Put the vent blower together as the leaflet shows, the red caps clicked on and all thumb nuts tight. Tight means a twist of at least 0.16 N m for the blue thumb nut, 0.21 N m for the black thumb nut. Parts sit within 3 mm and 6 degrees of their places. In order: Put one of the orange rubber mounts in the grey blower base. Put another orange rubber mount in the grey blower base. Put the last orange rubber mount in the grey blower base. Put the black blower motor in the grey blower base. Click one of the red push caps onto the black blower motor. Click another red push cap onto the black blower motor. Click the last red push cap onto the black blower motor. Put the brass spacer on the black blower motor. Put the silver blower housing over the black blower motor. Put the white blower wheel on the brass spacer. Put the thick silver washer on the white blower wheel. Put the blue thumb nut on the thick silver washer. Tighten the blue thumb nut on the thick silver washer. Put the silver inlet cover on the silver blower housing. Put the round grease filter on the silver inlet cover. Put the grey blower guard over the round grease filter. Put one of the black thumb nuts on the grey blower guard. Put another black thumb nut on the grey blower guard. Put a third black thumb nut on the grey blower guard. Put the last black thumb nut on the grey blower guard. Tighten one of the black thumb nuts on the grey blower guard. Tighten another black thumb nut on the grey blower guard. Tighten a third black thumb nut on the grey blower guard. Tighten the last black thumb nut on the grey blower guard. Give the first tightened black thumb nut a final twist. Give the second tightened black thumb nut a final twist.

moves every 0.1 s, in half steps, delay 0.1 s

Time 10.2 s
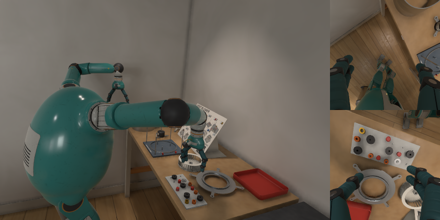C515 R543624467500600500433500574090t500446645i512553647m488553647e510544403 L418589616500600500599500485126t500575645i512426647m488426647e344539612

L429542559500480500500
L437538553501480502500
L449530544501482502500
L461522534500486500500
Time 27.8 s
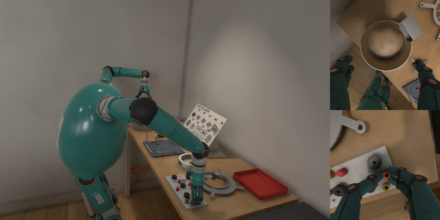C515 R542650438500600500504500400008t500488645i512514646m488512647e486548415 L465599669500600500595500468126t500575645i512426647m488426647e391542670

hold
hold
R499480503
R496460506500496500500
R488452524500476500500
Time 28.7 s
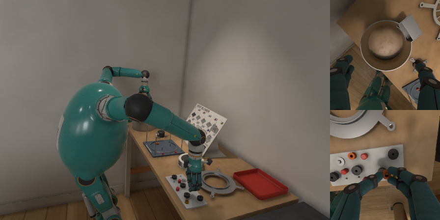C515 R538639448500600500536500407007t500488645i512513646m488512647e481545414 L465599668500600500595500468126t500575645i512426647m488426647e391542670

R465476606500420500500
R466482608500422500500
R467486611500422500500
R471490614500422500500
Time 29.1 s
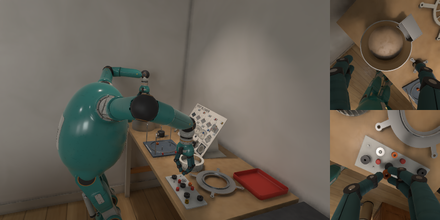C515 R531633471500600500582500443007t500488645i512513646m488512647e487546417 L465599669500600500595500468126t500575645i512426647m488426647e391542670

R475492617500422500500e578516555
R477494617500422500500e582516568
R480494618500422500500e581516580
R484496616500424500500
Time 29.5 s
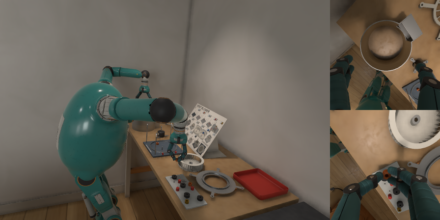C515 R525631500500600500600500508007t500488645i512513646m488512647e508551433 L465600668500600500595500468126t500575645i512426647m488426647e391542670

R488496616502424499500
R488504616502424499500
R493502618502424499500
R496504619502422499500e545514614
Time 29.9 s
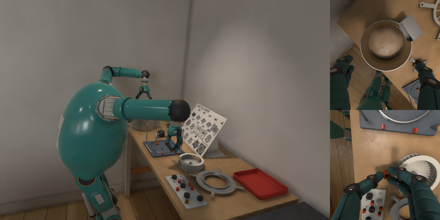C515 R522631526500600500579500562007t500488645i512513646m488512647e522556456 L465599669500600500595500468126t500575645i512426647m488426647e391542670

R498506618502420499500e534512618
R502506614501422497500
R507508614501422497500
R508514608502422499500
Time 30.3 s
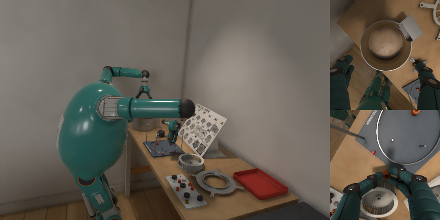C515 R522632548500600500537500593007t500488645i512513646m488512647e527558475 L465599669500600500595500468126t500575645i512426647m488426647e390542670

R510514603504424498500
R509516588503430496500
R509520570501438497500e491514570
R508522546502456499500
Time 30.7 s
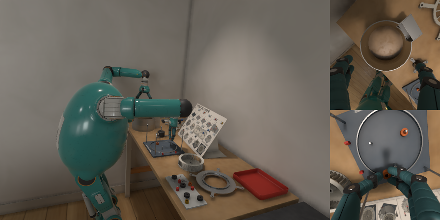C515 R524635571499600500481499598007t500488645i512513646m488512647e527563497 L465599669500600500595500468126t500575645i512426647m488426647e391542670

R504522525502476499500
R503514510502490499500
hold
hold
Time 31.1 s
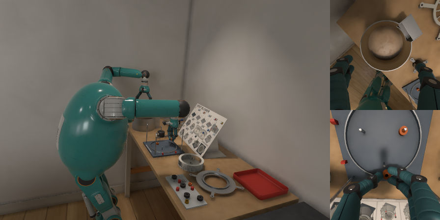C515 R525640577499600501460499591007t500488645i512513646m488512647e526566504 L465599669500600500595500468126t500575645i512426647m488426647e391542670

hold
R495504494
R487508489
R487512489
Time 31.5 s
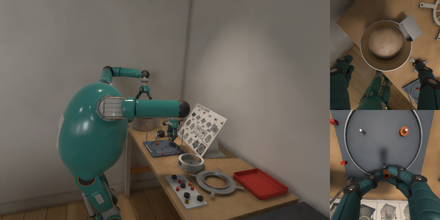C515 R524640577499600501460499591007t500488645i512513646m488512647e526566503 L465599669500600500595500468126t500575645i512426647m488426647e391542670

R494514492
R497514495
R499512498
R500518500
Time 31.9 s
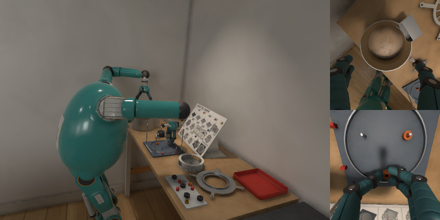C515 R523643575499600501460499591007t500488645i512513646m488512647e527567502 L465599669500600500595500468126t500575645i512426647m488426647e391542670

R500524500
R500526500
R500524500
R500516500
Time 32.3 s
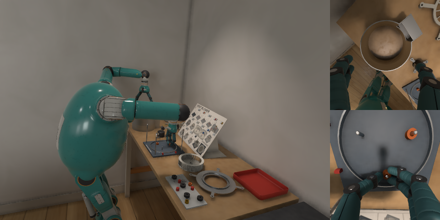C515 R523649575499600501460499591007t500488645i512513646m488512647e526571502 L465599669500600500595500468126t500575645i512426647m488426647e391542670

hold
hold
Rt500506498i500495499m500494498
Rt500502499i500498499m500498499
Rt500499500i500501500m500501500
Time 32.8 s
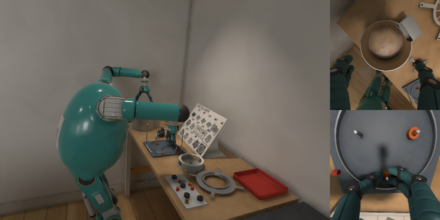C515 R523649575499600501460499591008t500488645i512514646m488512647e526571502 L465599669500600500595500468126t500575645i512426647m488426647e391542670

Rt500498500i500502500m500502500
Rt500497500i500503500m500503500
Rt500495500i500504500m500504500
Rt500492500i500507500m500507500
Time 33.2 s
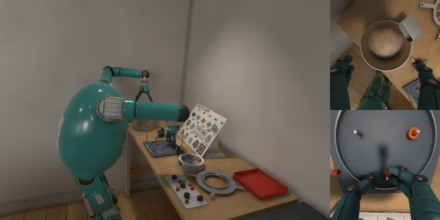C515 R523649575499600501460499591012t500486645i512516646m488515647e526571502 L465599669500600500595500468126t500575645i512426647m488426647e391542670

Rt500491501i500505500m500505500
R500500500t500492501i500501500
hold
R500498500
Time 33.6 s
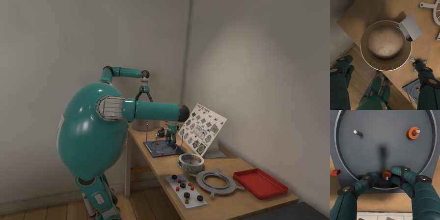C515 R523649575499600501460499591025t500479645i512521646m488520647e526571502 L465599669500600500595500468126t500575645i512426647m488426647e391542670

R500478500
R501456497t500500501
R503452487499504498500t500503500
R503460471499510498500m500499500e505468470
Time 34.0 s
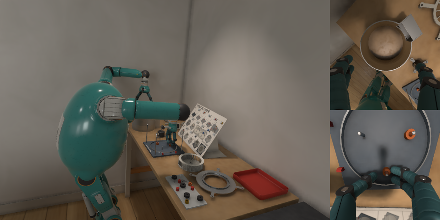C515 R523644575499600501460499591028t500475646i512520646m488521647e527569501 L465599669500600500595500468126t500575645i512426647m488426647e391542670

R510468441500518500500e507468440
R516476409501524502500e508474410
R519484389499526503500
R521488379498528501500
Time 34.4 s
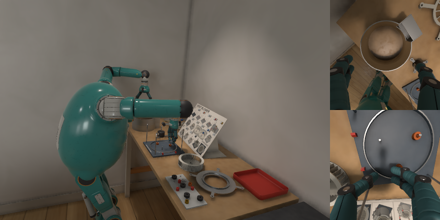C515 R525637562500600501472499596024t500478646i512520646m488520647e528562488 L465599669500600500595500468126t500575645i512426647m488426647e390542670

R524490375498528501500
R522494376498526501500
R522498376498526501500e465478388
R524500375500526500500e455476391
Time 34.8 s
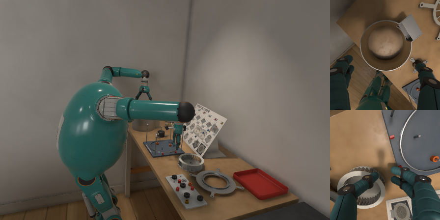C515 R530635535500600501492499600024t500478646i512520646m488520647e525559462 L465599669500600500595500468126t500575645i512426647m488426647e390542670

R524500375500526500500e447480397
R522504376498526501500e442484404
R522506376498526501500e437480418
R522508376498528501500
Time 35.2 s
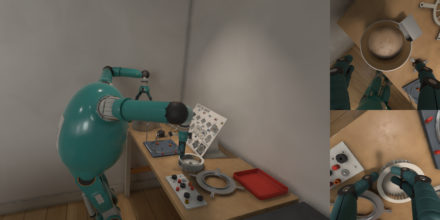C515 R535635504500600501515499599024t500478646i512520646m488520647e510553434 L465599668500600500595500468126t500575645i512426647m488426647e391542670

R524510380500528500500
R521516383498528501500
R520518400498524501500
R516520422500522500500
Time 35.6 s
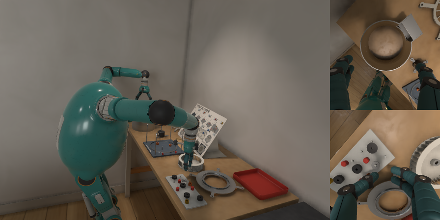C515 R539637481500600500533500594024t500478646i512520646m488520647e499551424 L465599668500600500595500468126t500575645i512426647m488426647e391542670

R510526450499516498500
R506526472499508498500
R503516489
hold
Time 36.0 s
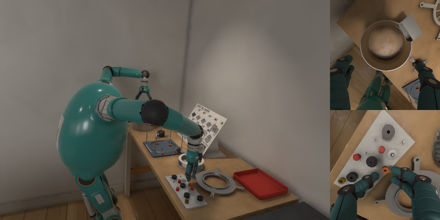C515 R542642468500600500544500590024t500478646i512520646m488520647e494550420 L465599668500600500595500468126t500575645i512426647m488426647e391542670

hold
hold
R500500500
R500504500
R500516500
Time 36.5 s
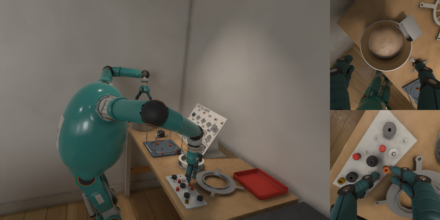C515 R542643468501600500544500590024t500478646i512520646m488520647e494551420 L465599669500600500595500468126t500575645i512426647m488426647e391542670

R501530502
R501534502
R500530500
R500518500
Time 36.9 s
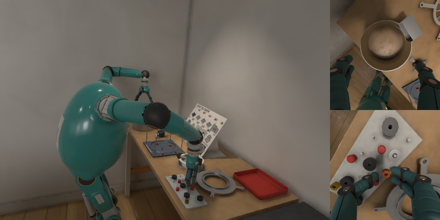C515 R542649468500600500544500590024t500478646i512520646m488520647e496553421 L465599669500600500595500468126t500575645i512426647m488426647e391542670

hold
hold
Rt500505500i500497500m500495500
Ri500496500m500494500
Rt500505500i500496501m500494500
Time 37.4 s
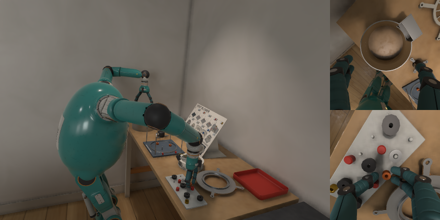C515 R542650468500600500544500590023t500479646i512519646m488519647e497554421 L465599669500600500595500468126t500575645i512426647m488426647e391542670

Rt500505500i500496501m500494500
Rt500505500i500495500m500494500
Rt500505500i500494500m500494500
Rt500501499i500494499m500499499
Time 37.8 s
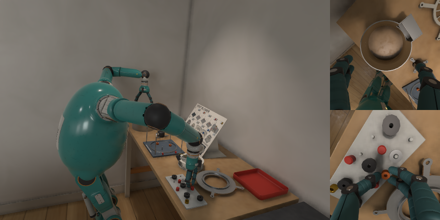C515 R542650468500600500544500590011t500485646i512514647m488512647e497554421 L465599669500600500595500468126t500575645i512426647m488426647e391542670

R500502500501500502500t500500499i500497499
Rt500505498m500495498
Rt500509497i500496498m500492498
Rt500511496i500494497m500491497
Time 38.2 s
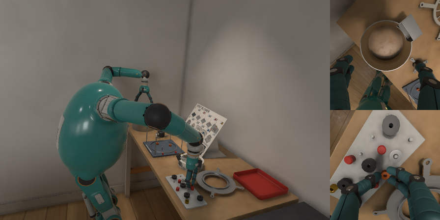C515 R542650468500600500544500590009t500485645i512511647m488511647e497554422 L465599669500600500595500468126t500575645i512426647m488426647e391542670

hold
hold
R499478503
R498456510500496500500
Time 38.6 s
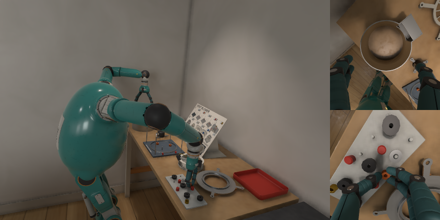C515 R542651468500600500544500590007t500486645i512511646m488510647e497554422 L465599669500600500595500468126t500575645i512426647m488426647e391542670

R495444530499480498500
R491444556499460498500
R483450585500446500500e529492526
R477458609501438502500
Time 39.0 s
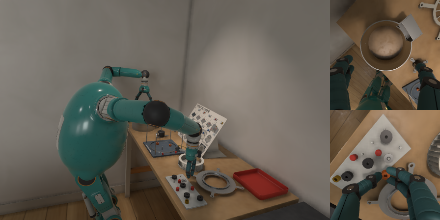C515 R541640475500600500530500596007t500486645i512511646m488510647e497551422 L465599668500600500595500468126t500575645i512426647m488426647e391542670

R474468619500434500500
R467480620498434501500
R465486619500436500500
R460490619502438499500e561512583
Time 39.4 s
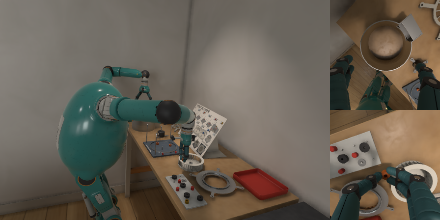C515 R534632503500600500475500597007t500486645i512511646m488510647e512554437 L465599669500600500595500468126t500575645i512426647m488426647e391541670

R458494619500438500500e558510591
R455498618500436500500e554514600
R452502617503436501500e545516605
R448508612503436501500e536518610
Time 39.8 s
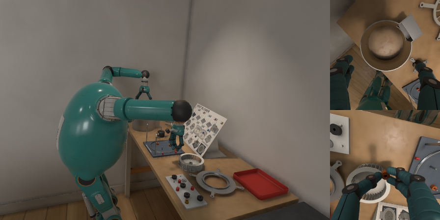C515 R525631529499600500433500574007t500486645i512511646m488510647e524556459 L465599669500600500595500468126t500575645i512426647m488426647e391542670

R446512609502436499500e526518612
R448516603502438499500
R453520587502444499500
R461524568503452501500
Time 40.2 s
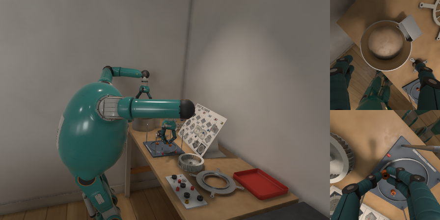C515 R514633551499600500408499539007t500486645i512511646m488510647e528559478 L465599669500600500595500468126t500575645i512426647m488426647e391541670

R475526544503466501500
R487528523500480500500
R495518507
hold
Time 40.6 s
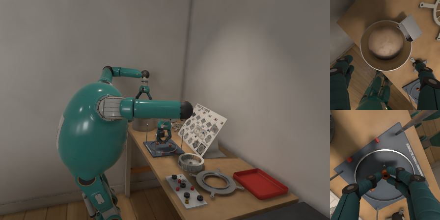C515 R508639561499600500401499513007t500486645i512511646m488510647e528564490 L465599669500600500595500468126t500575645i512426647m488426647e391542670

hold
R503502492505500502500
R505506484508500503500
R503510485506500504500
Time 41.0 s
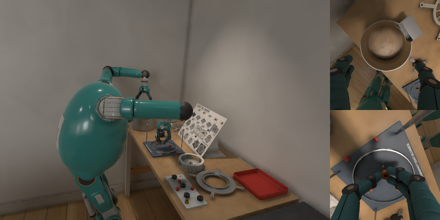C515 R508640561498600501401498512007t500486645i512511646m488510647e528565489 L465599669500600500595500468126t500575645i512426647m488426647e391542670

R503514489504500503500
R502514495
R499514498
R500518500
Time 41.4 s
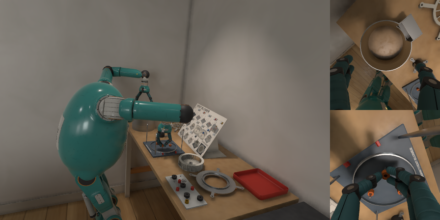C515 R509643558496600505401496512007t500486645i512511646m488510647e528568485 L465599669500600500595500468126t500575645i512426647m488426647e391542670

R500522500
R500526500
R500526500
R500516500
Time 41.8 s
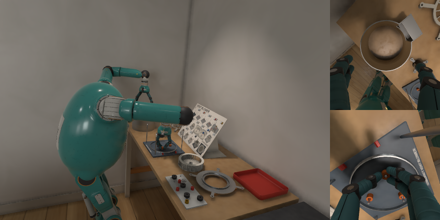C515 R509648558496600505401496512007t500486645i512511646m488510647e528571485 L465599669500600500595500468126t500575645i512426647m488426647e391542670

hold
hold
Rt500505498i500497499m500495498 L515506486t500492500i500509500m500509500
Rt500501500i500499500m500499500 L532512466500498500500t500488500i500512500m500512500
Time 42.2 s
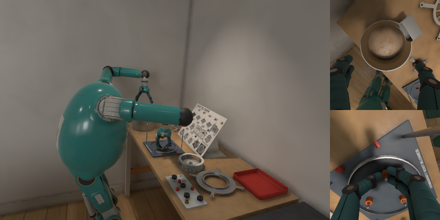C515 R509649558497600505401496512007t500486645i512511646m488510647e528571485 L465599668500600500595500468126t500575646i512426647m488426647e392542670

Rt500499500i500501500m500501500 L553522446500496500500t500489500i500511500m500511500
Rt500497500i500503500m500503500 L569532429500496500500t500491500i500511500m500511500
Rt500496500i500504500m500504500 L578540419500496500500t500493500i500511500m500511500
Rt500492500i500507499m500509499 L580544416500496500500t500494500i500511500m500511500
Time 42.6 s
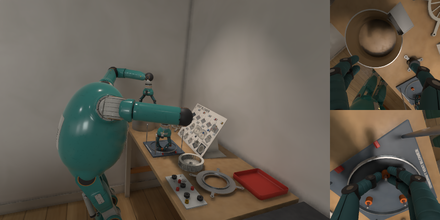C515 R509649558497600505401496512010t500485645i512513647m488512647e528571485 L476604657500600500595500470105t500562646i512440647m488440647e403543672

Rt500491501i500506500 L582550415499494498500t500494500i500511500m500511500e605516489
R500498500t500491501m500505499 L579556417499494498500t500494500i500511500m500511500
R502480499t500493501e502482499 L572564422t500493500i500504500m500504500
R502456499500502500500t500495501e502468495 L565574430497496499500t500492500i500504500m500504500
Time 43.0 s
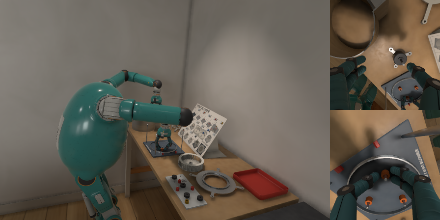C515 R509649558497600504401496512024t500478645i512519646m488520646e528571485 L494615639500600501597500474083t500554646i512454647m488454647e427547670

R505432493500506500500t500502500e501458484 L549574448t500491500
R511418481500514500500t500504500e499450471 L532568466t500496500i500507500m500507500
R524418463498524501500m500499500e495448451 L516558483t500500499i500501500m500501500
R533422447498532501500e491450435 L507542492i500501500m500501500
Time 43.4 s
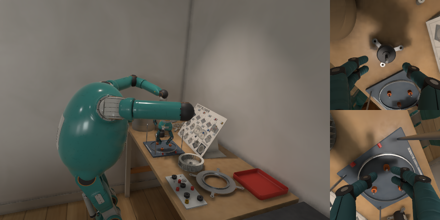C515 R511633555497600505402496520026t500477645i512520646m488521646e528559479 L506633627500600500597500476068t500545646i512460647m488460647e444557664

R540426434499538503500t500501500e485452422 L504522498502498499500t500489499i500507499m500507499
R540436425497538504500 Lt500497500i500499500m500499500
R541438423496538502500 L500498500i500497500m500497500
R539444419496540500500
